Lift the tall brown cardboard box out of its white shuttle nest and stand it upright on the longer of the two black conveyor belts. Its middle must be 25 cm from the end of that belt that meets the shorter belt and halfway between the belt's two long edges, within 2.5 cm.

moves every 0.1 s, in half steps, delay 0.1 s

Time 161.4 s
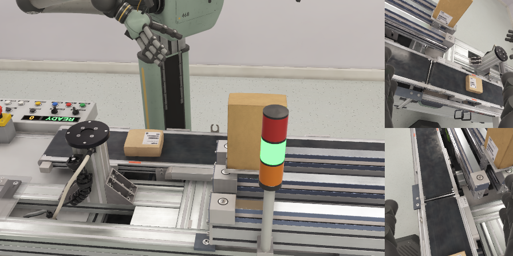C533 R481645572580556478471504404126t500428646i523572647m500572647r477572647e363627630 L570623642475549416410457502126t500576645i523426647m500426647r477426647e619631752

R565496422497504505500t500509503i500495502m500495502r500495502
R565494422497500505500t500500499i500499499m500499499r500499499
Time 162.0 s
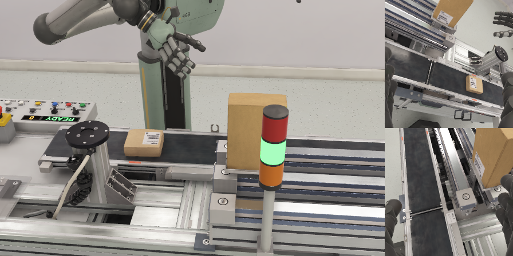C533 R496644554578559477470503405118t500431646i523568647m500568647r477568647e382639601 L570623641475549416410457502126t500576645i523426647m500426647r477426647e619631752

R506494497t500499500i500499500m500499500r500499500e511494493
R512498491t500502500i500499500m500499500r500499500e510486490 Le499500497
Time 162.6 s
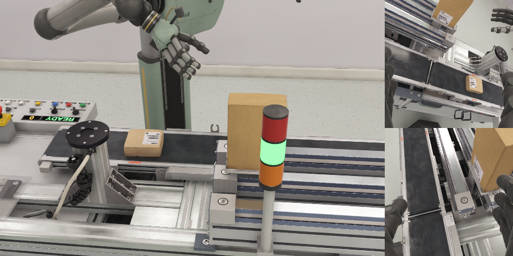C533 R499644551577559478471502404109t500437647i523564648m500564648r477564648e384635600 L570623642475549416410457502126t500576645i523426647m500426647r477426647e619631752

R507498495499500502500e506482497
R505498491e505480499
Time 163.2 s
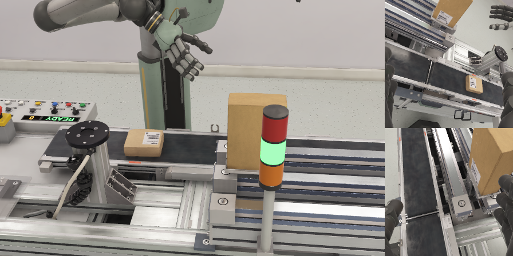C533 R502643548577560478471502404115t500433645i523566647m500566647r477566647e386627600 L570623642475549416410457502126t500576645i523426647m500426647r477426647e619631752

R516494479501498503500t500503500e519456495
R528494463500496504500t500507502i500498501m500498501r500498501e537430491
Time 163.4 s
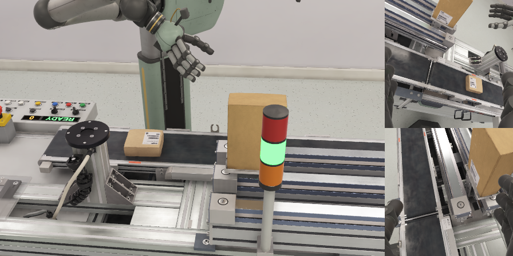C533 R502643546577560478471502404114t500433645i523565647m500565647r477565647e386626600 L570623642475549416410457502126t500576645i523426647m500426647r477426647e619631752

R535490451500496504500t500499500i500501500m500501500r500501500e547424490
R540490442501494507500t500505501i500497500m500497500r500497500e565420487
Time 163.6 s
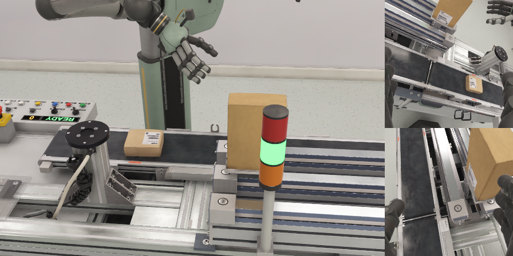C533 R507642540576562480473501404110t500436646i523564647m500564647r477564647e392615598 L570623642475549416410457502126t500576645i523426647m500426647r477426647e619631752

R550488429500492509500t500498499i500500499m500500499r500500499e592414481
R555484419500490509500t500502499i500497499m500497499r500497499e614418478
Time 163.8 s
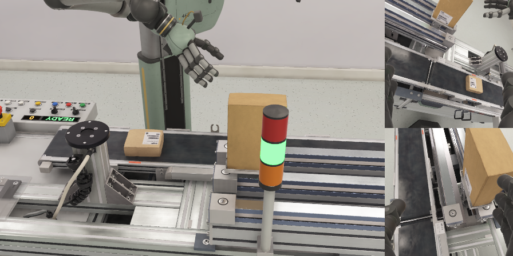C533 R511641534575564482476501403109t500437646i523563647m500563647r477563647e396610598 L570623642475549416410457502126t500576645i523426647m500426647r477426647e619632752

R556484417501488510500t500502500i500499500m500499500r500499500e633436477 L500500504
R554484418501488510500t500512501i500494501m500494501r500494501e643458476
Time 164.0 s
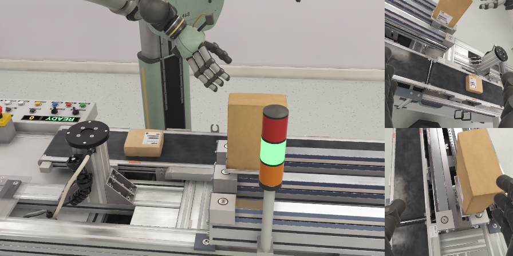C533 R517640525573567486480501402107t500437645i523562646m500562646r477562646e408601595 L570623642475549416410457502126t500576645i523426647m500426647r477426647e619631752

R548484424500488509500t500500499i500497500m500497500r500497500e643484476
R536484440498490508500t500501499i500496500m500496500r500496500
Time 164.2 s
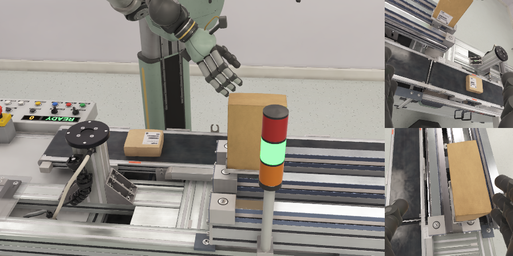C533 R524638514570571491486501401099t500443646i523559647m500559647r477559647e431595592 L570623642475549416410457502126t500576645i523426647m500426647r477426647e619631752

R523488460499492506500t500499499i500497499m500497499r500497499
R512490479t500501500i500500499m500500499r500500499
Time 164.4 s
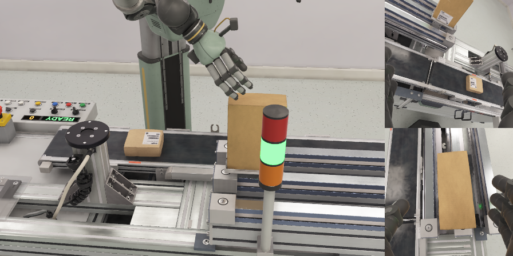C533 R527637510568573493489500401099t500441645i523558647m500558647r477558647e437596591 L571623642475549416410457502126t500576645i523426647m500426647r477426647e619631752

R502496492500500500500t500507501i500496500m500496500r500496500
Rt500499500i500499500m500499500r500499500
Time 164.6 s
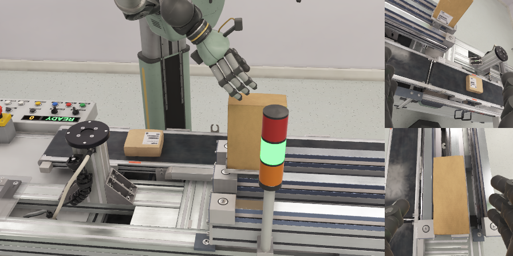C533 R528637508568573494490500400097t500442645i523557646m500557646r477557646e444597590 L570623642475549416410457502126t500576645i523426647m500426647r477426647e619631753

Rt500501500i500498500m500498500r500498500
Rt500499499i500501500m500501500r500501500
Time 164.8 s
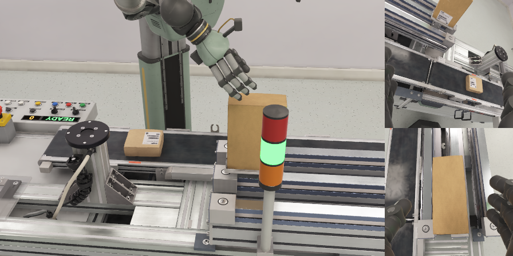C533 R528637508568573494490500400095t500443645i523555646m500555646r477555646e444598590 L570623642475549416410457502126t500576645i523426647m500426647r477426647e619631753

hold
hold
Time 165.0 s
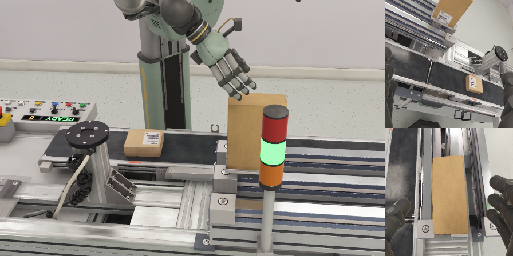C533 R528637508568573494490500400095t500443645i523555646m500555646r477555646e444598590 L570623642475549416410457502126t500576645i523426647m500426647r477426647e619631753

R497496505
hold
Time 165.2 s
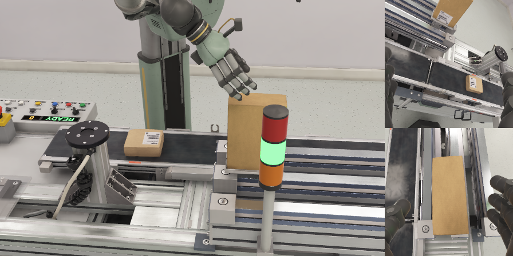C533 R528637508568573494490500400095t500443645i523556646m500556646r477556646e444597590 L570623642475549416410457502126t500576645i523426647m500426647r477426647e619631753

hold
hold
